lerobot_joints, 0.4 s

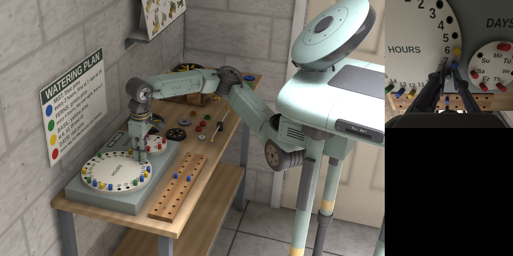R joints 32 104 -78 102 -73 99 -122, 676 174 82, 0 0 -100, 25 -97 0, 17. Torso joints 598. Base. Camera -244 1309 1045, 46 -73 -51, -84 -54 2
{"j1.pos": 32.1, "j2.pos": 104.5, "j3.pos": -77.8, "j4.pos": 101.9, "j5.pos": -73.2, "j6.pos": 98.5, "j7.pos": -121.9, "grip.pos": 14, "t1.pos": 598.5, "forward.pos": 0.0, "left.pos": 0.0, "turn_left.pos": 0.0}

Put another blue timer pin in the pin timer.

{"j1.pos": 34.4, "j2.pos": 106.8, "j3.pos": -73.6, "j4.pos": 105.3, "j5.pos": -69.2, "j6.pos": 100.6, "j7.pos": -119.2, "grip.pos": 19, "t1.pos": 598.4, "forward.pos": 0.0, "left.pos": 0.0, "turn_left.pos": 0.0}
